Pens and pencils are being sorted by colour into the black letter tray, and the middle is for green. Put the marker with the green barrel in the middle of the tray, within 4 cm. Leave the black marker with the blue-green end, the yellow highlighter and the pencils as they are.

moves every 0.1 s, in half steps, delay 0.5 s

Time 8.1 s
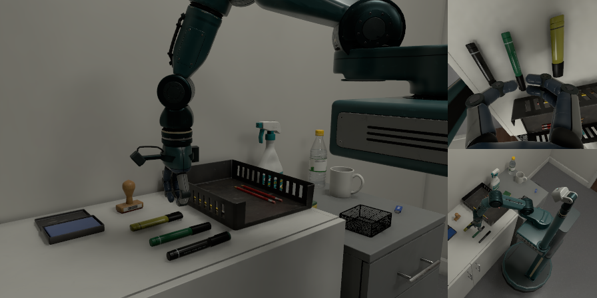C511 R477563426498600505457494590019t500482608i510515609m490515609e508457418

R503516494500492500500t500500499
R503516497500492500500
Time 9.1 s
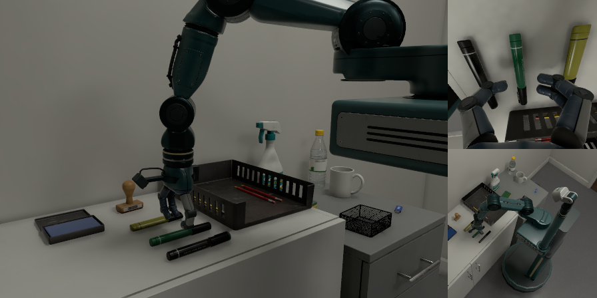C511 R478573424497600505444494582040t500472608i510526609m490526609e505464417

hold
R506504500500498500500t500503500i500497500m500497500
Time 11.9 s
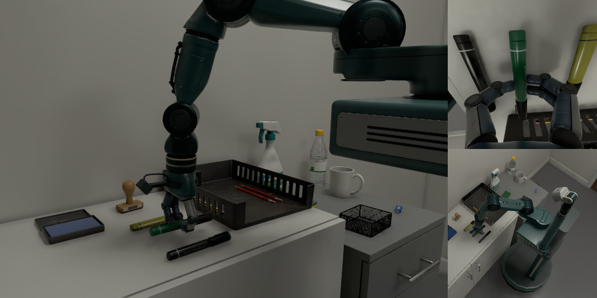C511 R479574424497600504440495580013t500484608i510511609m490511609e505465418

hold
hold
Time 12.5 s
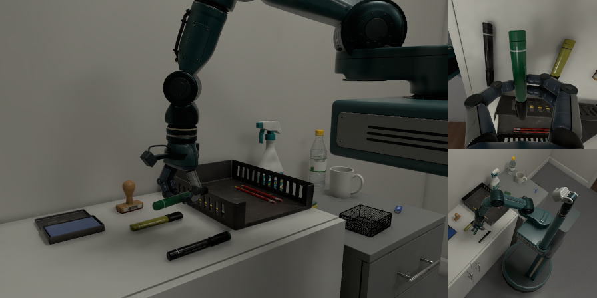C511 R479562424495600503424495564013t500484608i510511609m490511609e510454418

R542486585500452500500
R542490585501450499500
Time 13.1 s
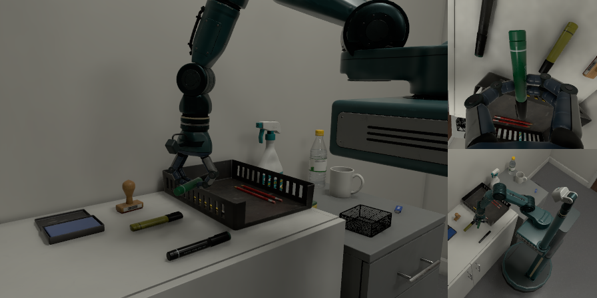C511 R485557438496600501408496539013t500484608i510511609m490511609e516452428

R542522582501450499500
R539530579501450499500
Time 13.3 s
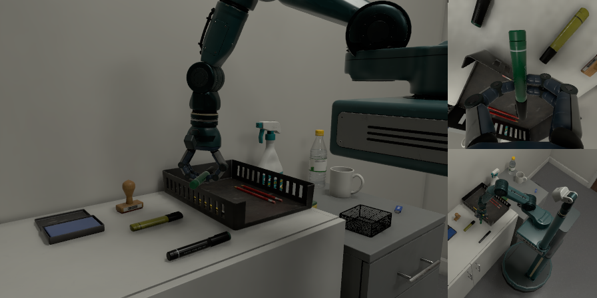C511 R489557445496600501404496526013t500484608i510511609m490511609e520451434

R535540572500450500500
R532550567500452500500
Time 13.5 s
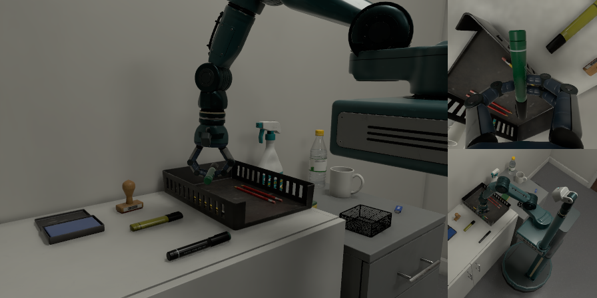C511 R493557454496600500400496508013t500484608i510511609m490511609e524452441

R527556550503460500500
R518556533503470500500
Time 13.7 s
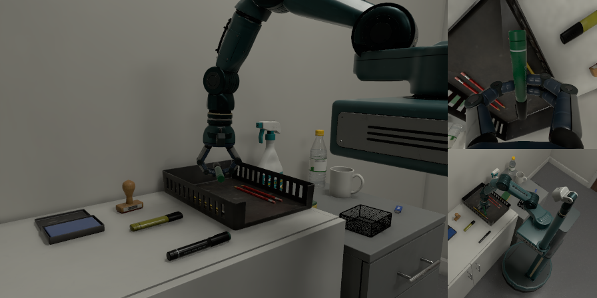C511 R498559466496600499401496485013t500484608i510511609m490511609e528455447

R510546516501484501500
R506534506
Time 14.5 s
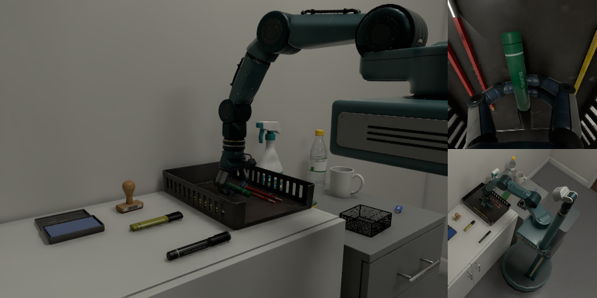C511 R507578485498600498419497442005t500488606i510508607m490507608e534475462

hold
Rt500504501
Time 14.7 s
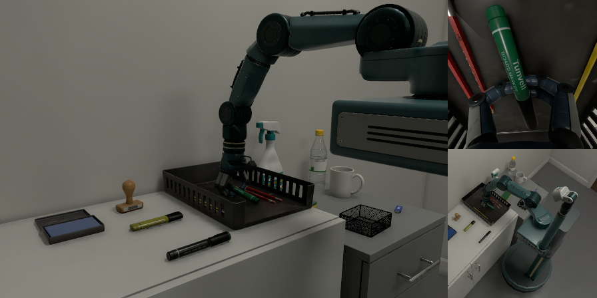C511 R507579485498600498418497442001t500490606i510505607m490505607e534476462

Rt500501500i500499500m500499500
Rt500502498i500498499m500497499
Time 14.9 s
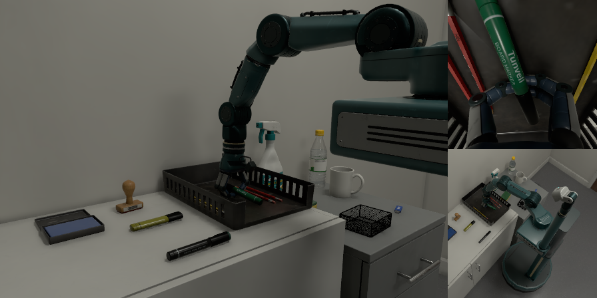C511 R507580485498600498418497442000t500491606i510504607m490504607e533477462

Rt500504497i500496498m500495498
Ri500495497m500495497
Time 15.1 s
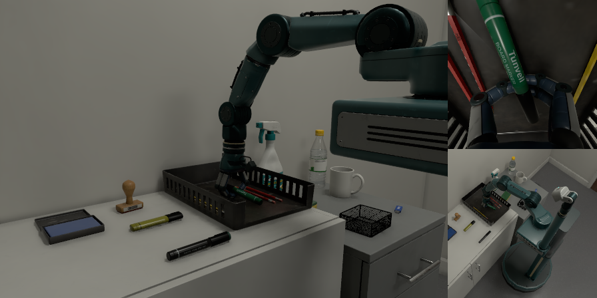C511 R507580485498600498419497442000t500492608i510504609m490504609e534477462

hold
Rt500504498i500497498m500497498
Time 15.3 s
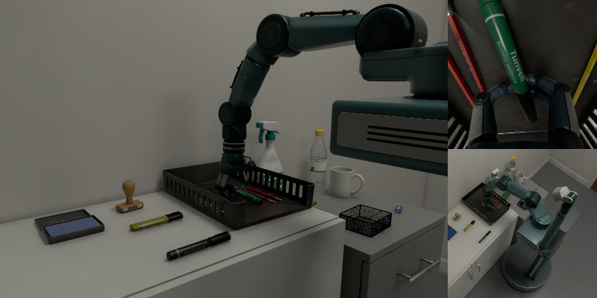C511 R507580485498600498418497442000t500494608i510503609m490503609e533477462

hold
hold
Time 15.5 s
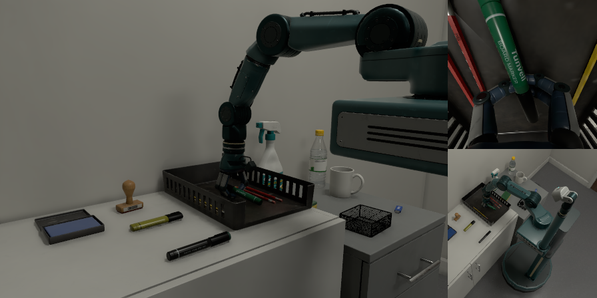C511 R507580485498600498418497442000t500494608i510503609m490502609e533477462

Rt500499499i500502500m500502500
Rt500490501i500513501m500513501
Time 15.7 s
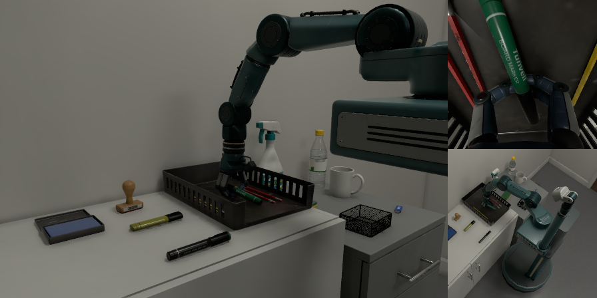C511 R507579485498600498418497442000t500495607i510501608m490501608e533477462

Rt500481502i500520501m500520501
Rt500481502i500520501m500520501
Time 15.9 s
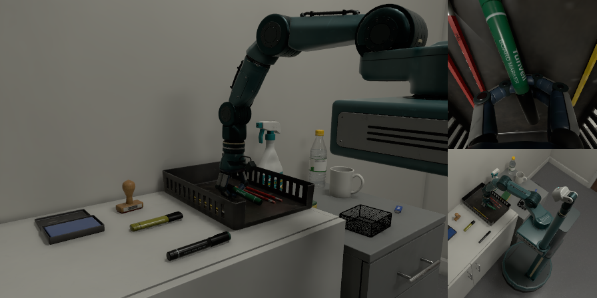C511 R507579485498600498418497442000t500495607i510501608m490501608e533477462

Ri500515500m500515500
Ri500508500m500508500
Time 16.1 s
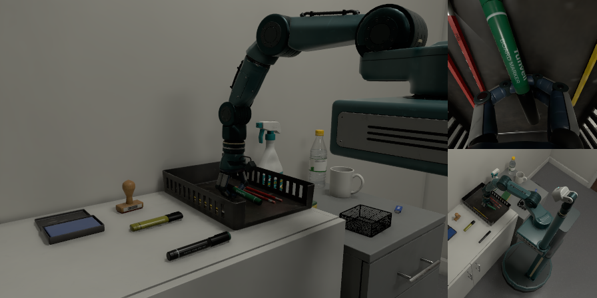C511 R507579485498600498418497442000t500496607i510501608m490501608e533477462

hold
hold
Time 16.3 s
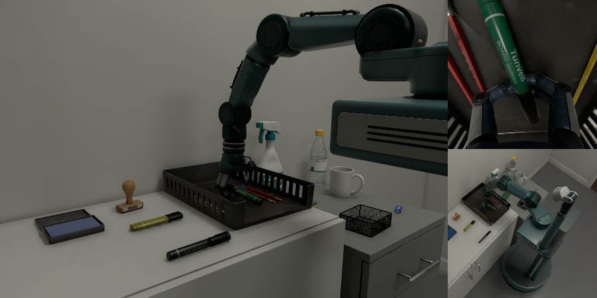C511 R507579485498600498418497442001t500491607i510507609m490506608e533477462

Rt500500499
hold
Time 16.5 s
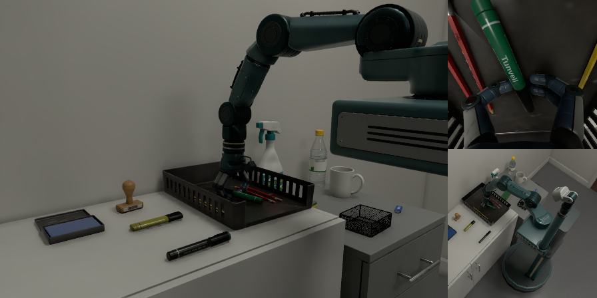C511 R507579485498600498418497442026t500478609i510519609m490519609e533477462

hold
hold
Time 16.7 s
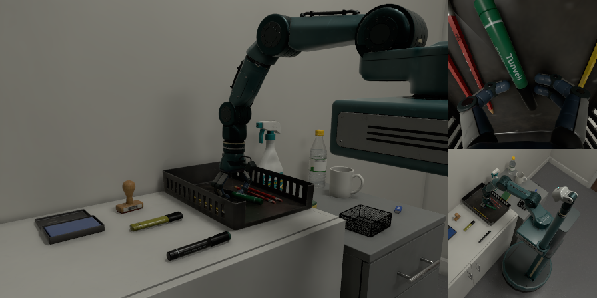C511 R507579485498600498418497442034t500475609i510523609m490523609e533477462

hold
R500496497t500493501i500506500m500507500
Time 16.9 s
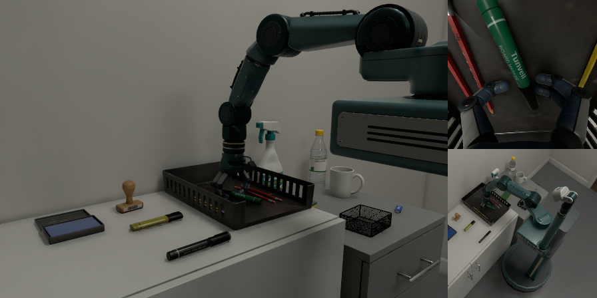C511 R507579485498600498418497442036t500474609i510524609m490524609e533477462

R499492496t500493502i500507501m500508501
R500486497
R501480499t500497501i500504501
R503464497m500501501
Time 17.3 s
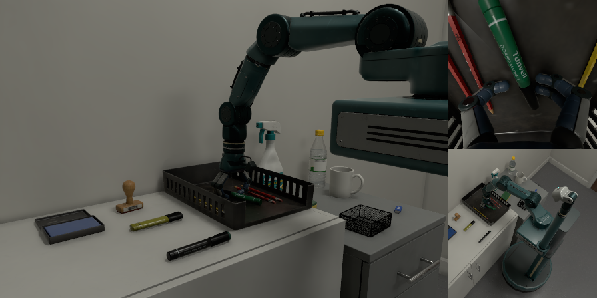C511 R507579485498600498418497442036t500475608i510525609m490524609e533477462

R504444496
R510426493
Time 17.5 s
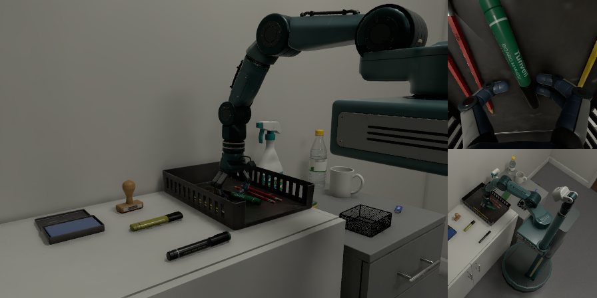C511 R506579485498600498418497442041t500472608i510527609m490527609e533477462

R514414489
R520410483
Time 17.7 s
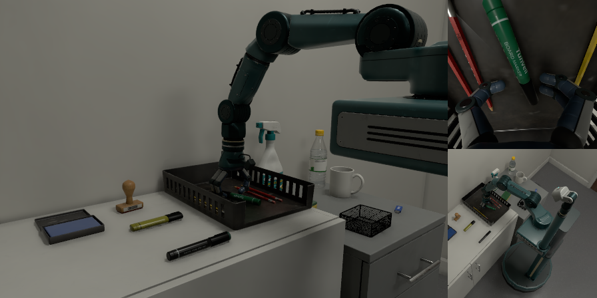C511 R506578484498600498418497442048t500468610i510531610m490531610e533475461

R524414479
R523430477
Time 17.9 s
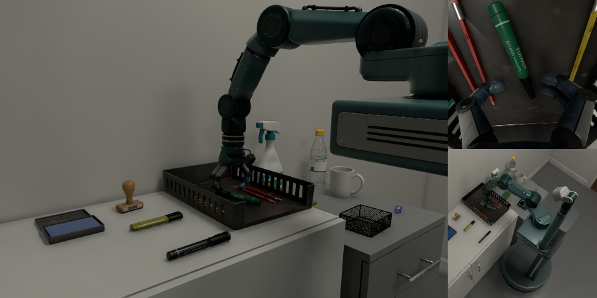C511 R506573484498600498418497442050t500467610i510532610m490532610e534472461

R523448480
R514472489
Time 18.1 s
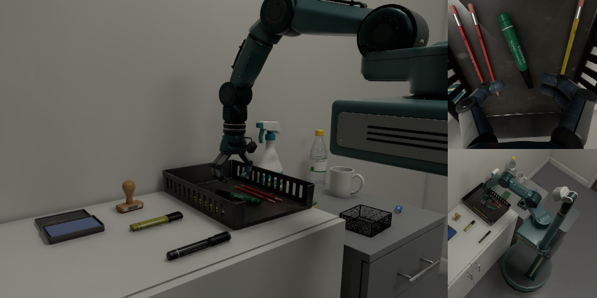C511 R507565483497600498418497442050t500467610i510532610m490532611e535465460

R504490496
R501498499
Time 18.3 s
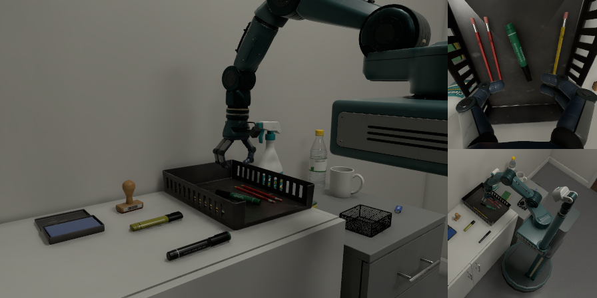C511 R509555481497600499419497442050t500467610i510532610m490532611e538456458

hold
hold
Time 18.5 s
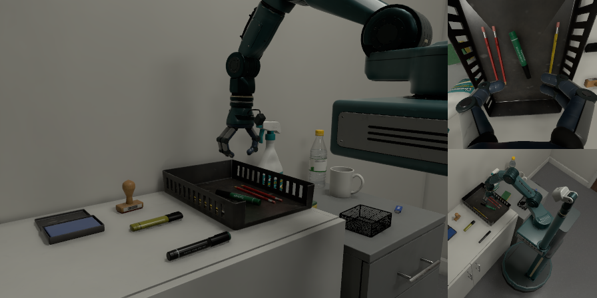C511 R511549480497600499418497442050t500467610i510532610m490532611e542449455

hold
hold
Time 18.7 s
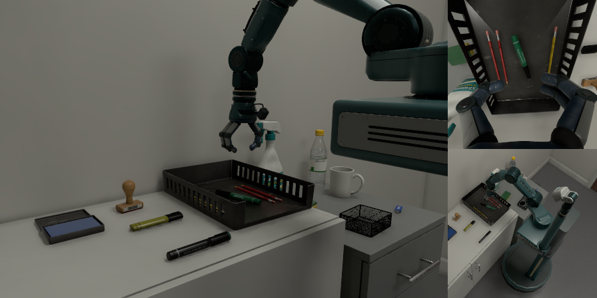C511 R512546478497600498418497442050t500467610i510532610m490532611e543446454

hold
hold
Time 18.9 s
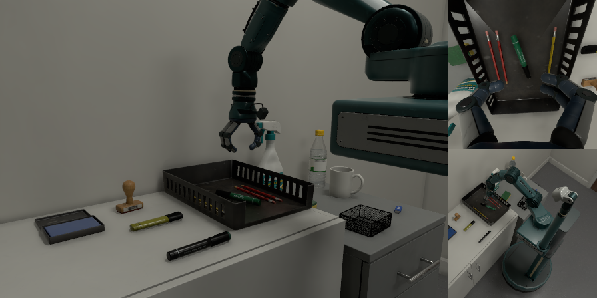C511 R512546478498600498418497442050t500467610i510532610m490532611e543446454

hold
hold
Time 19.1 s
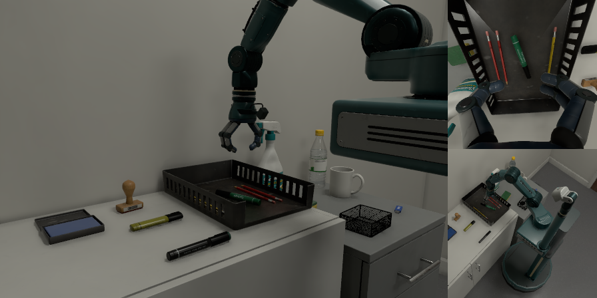C511 R512546478498600498418497442050t500467610i510532610m490532611e543446454

hold
hold
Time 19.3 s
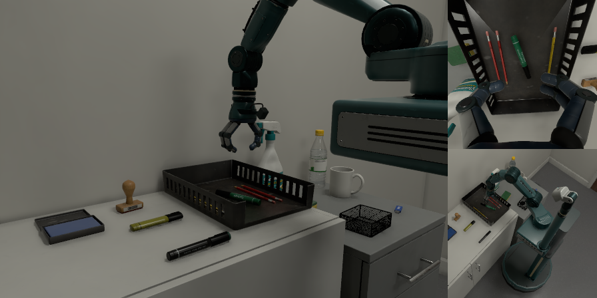C511 R512546478498600498418497442050t500467610i510532610m490532611e543446454

hold
hold
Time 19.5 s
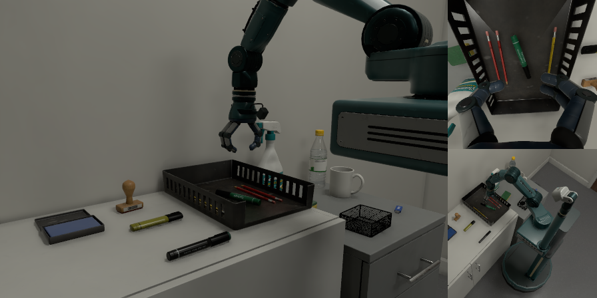C511 R512546478498600498418497442050t500467610i510532610m490532611e543446454

hold
hold
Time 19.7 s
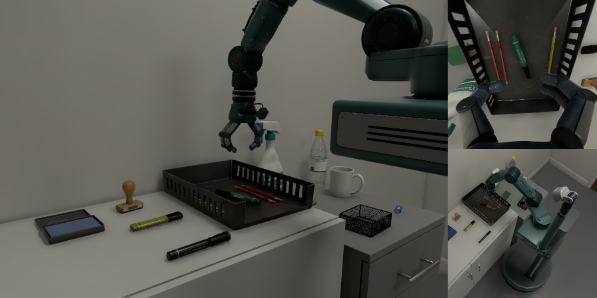C511 R512546478498600498418497442050t500467610i510532610m490532611e543446454

done
